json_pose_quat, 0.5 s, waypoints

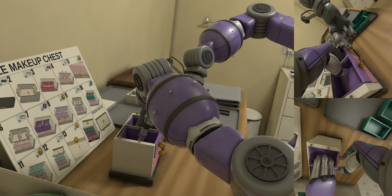R 541 4 107, 24 90 -37, -22 -32 -92, 14, tips 15 26 124, 17 66 125, 6 43 74, -10 41 65. L 599 41 86, 27 -3 -96, 1 100 -3, 30, tips 15 -24 125, 22 -70 126, 4 -69 125, -13 -70 122. Base. Camera 419 728 426, 24 -92 -32, -95 -28 9
{"right": {"position": [0.541, 0.004, 0.107], "rotation": [0.560, -0.812, 0.162, -0.038], "gripper": 0.014, "thumb": [0.015, 0.026, 0.124], "index": [0.017, 0.066, 0.125], "middle": [0.006, 0.043, 0.074], "ring": [-0.010, 0.041, 0.065]}, "left": {"position": [0.599, 0.041, 0.086], "rotation": [0.135, 0.003, 0.991, -0.014], "gripper": 0.030, "thumb": [0.015, -0.024, 0.125], "index": [0.022, -0.070, 0.126], "middle": [0.004, -0.069, 0.125], "ring": [-0.013, -0.070, 0.122]}, "base": [0.000, 0.000, 0.000]}

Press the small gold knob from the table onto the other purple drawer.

{"right": {"position": [0.540, 0.005, 0.109], "rotation": [0.562, -0.810, 0.160, -0.043], "gripper": 0.010, "index": [0.017, 0.059, 0.124]}, "left": {"position": [0.601, 0.045, 0.072], "rotation": [0.130, 0.004, 0.991, -0.001], "gripper": 0.031, "thumb": [0.015, -0.024, 0.124], "index": [0.023, -0.070, 0.126]}}
